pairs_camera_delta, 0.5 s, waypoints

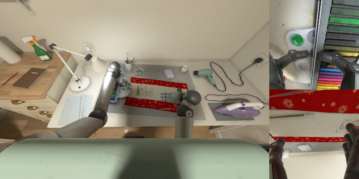R 279 58 674, -1 7 100, -100 0 -1, 126, tips 0 -73 145, 23 72 147, 0 72 147, -23 72 147. L -138 -28 833, 0 56 83, -100 -7 5, 19, tips 0 19 128, 23 -99 132, 0 -17 130, -23 -99 132. Base. Head 0 56. Camera 1462, 0 -56 -83

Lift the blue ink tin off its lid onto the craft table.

R: position x=+0 y=+0 z=+0 thumb thumb_x=+0 thumb_y=+0 thumb_z=+0 index index_x=+0 index_y=+0 index_z=+0 middle middle_x=+0 middle_y=+1 middle_z=+0 ring ring_x=+0 ring_y=+1 ring_z=+0 | L: position x=+0 y=+2 z=+2 rotation rx=+0.0 ry=+0.0 rz=+0.0 grip=-9 thumb thumb_x=+0 thumb_y=-4 thumb_z=+0 index index_x=+0 index_y=-4 index_z=-4 middle middle_x=+0 middle_y=+5 middle_z=+0 ring ring_x=+0 ring_y=-4 ring_z=-4 | base forward=+0 left=+0 turn_left=+0.0
